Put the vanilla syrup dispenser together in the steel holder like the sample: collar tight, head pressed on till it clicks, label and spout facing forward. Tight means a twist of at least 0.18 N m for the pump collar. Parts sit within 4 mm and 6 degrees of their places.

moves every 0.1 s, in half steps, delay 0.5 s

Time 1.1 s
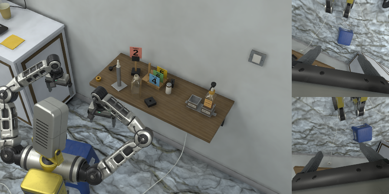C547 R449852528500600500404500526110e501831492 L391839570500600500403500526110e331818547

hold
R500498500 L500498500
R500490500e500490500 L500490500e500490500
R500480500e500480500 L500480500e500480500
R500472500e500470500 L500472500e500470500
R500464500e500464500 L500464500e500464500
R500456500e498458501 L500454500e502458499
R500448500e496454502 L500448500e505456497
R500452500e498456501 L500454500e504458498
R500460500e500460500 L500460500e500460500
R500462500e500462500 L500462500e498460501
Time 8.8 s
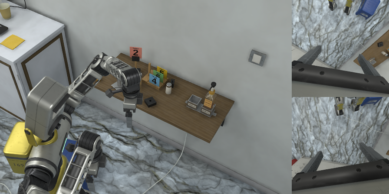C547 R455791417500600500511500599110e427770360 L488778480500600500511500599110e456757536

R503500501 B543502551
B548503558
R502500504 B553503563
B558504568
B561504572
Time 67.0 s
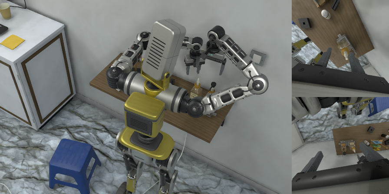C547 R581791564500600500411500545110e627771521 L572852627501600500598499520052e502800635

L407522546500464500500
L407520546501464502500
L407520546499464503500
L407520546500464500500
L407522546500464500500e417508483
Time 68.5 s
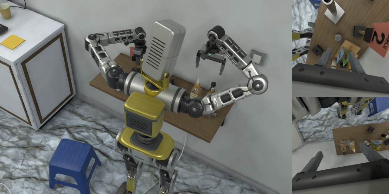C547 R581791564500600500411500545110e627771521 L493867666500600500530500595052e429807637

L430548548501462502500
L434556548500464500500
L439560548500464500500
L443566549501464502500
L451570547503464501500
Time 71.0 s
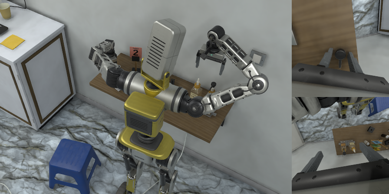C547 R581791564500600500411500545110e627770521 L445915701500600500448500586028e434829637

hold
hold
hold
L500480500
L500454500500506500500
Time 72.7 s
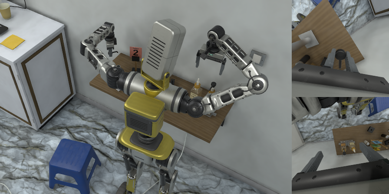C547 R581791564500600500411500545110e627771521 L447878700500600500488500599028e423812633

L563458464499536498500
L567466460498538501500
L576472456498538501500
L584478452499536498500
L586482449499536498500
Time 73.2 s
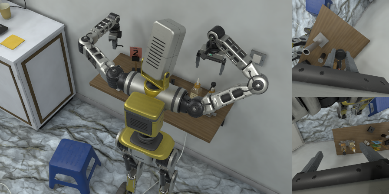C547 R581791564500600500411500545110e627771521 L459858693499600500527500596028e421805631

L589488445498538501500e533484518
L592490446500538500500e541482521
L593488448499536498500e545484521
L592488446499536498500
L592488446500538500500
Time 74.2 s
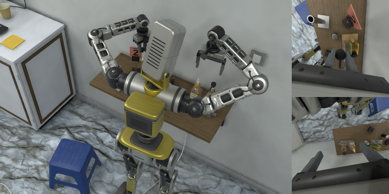C547 R581791564500600500411500545110e627771521 L502846667500600500582500558028e436799639

L594488445501536497500
L592490446499536498500
L590490447500538500500
L590492447500538500500e591490482
L588492448499536498500e586486476
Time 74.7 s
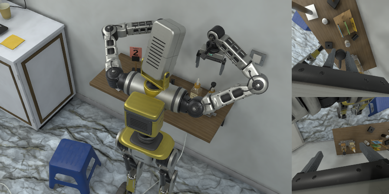C547 R581791564500600500411500545110e627770521 L527843652499600500597501525028e457795644

L585496450501536497500
L579504452502538499500
L575512456500538500500
L570518461499536498500
L559526466499536498500
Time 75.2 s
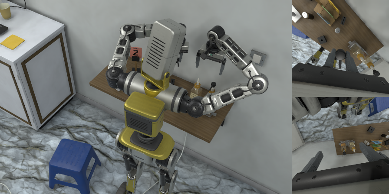C547 R581791564500600500411500545110e627771521 L555840635499600499599501485028e487792640

L548536471500536500500
L536542479500532500500
L523544487501526497500e522518490
L510536493501518497500e505510497
L503526496500510500500
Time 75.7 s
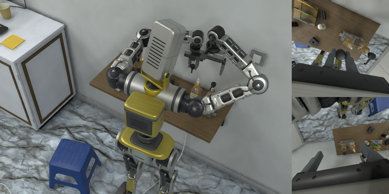C547 R581791564500600500411500545110e627771521 L576843623499600500587501452028e507796631

L502512499500504500500
hold
hold
hold
L498510501500502500500
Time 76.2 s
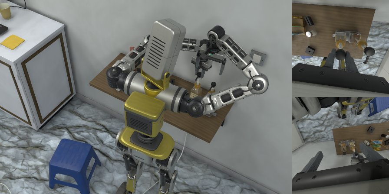C547 R581791564500600500411500545110e627771521 L583853618499600500573501432028e512801628

L496520502
L498524501
L500522500498500501500
L499524498
L499526498
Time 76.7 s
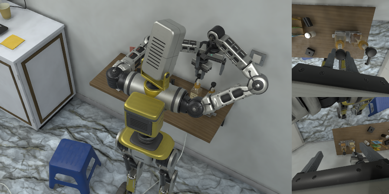C547 R581791564500600500411500545110e627771521 L583855618499600500572501430028e512801628

L499522498
L499518498
hold
hold
L499510498
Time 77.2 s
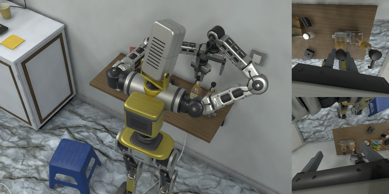C547 R581791564500600500411500545110e627771521 L583859619500600500571500430028e512804628

L499502498
L499496498
L499492498
L502490499
hold
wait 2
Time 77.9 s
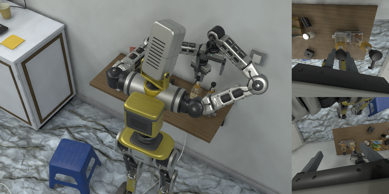C547 R581791564500600500411500545110e627771521 L583859619499600500571501430028e512804628

L500506500
L500512500500500500524
hold
hold
hold
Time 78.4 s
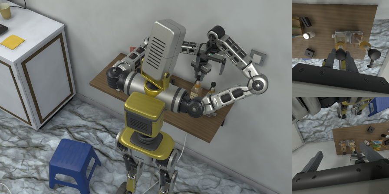C547 R581791564500600500411500545110e627771521 L583858618499600500571500430028e512803628

L500498500
L500482500
L499462498
L493444490
L486434480e491460500
L479444470e486462502
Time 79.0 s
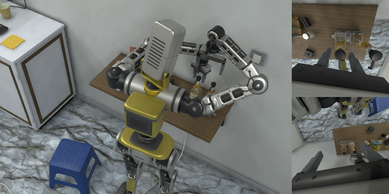C547 R581791564500600500411500545110e627771521 L583859618499600500571500430052e512804628

L475458461
L478472466500500500500
L485482478
L495494489
hold
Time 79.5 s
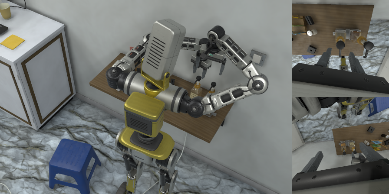C547 R581791564500600500411500545110e627771521 L580845614499600500571500430052e510796628

L500500500
hold
hold
hold
hold
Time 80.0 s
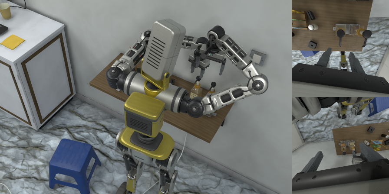C547 R581791564500600500411500545110e627771521 L577841609500600500571500430052e508794629

hold
hold
hold
hold
hold
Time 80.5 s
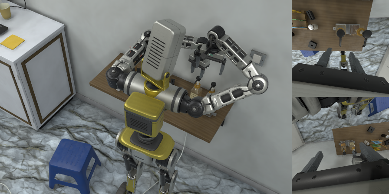C547 R581791564500600500411500545110e627771521 L577841609499600500571500430052e508794629

hold
hold
hold
hold
hold
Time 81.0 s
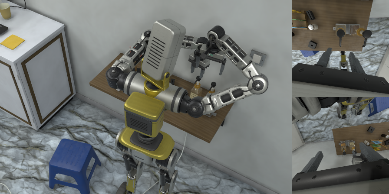C547 R581791564500600500411500545110e627771521 L577841609499600500571500430052e508794629

done
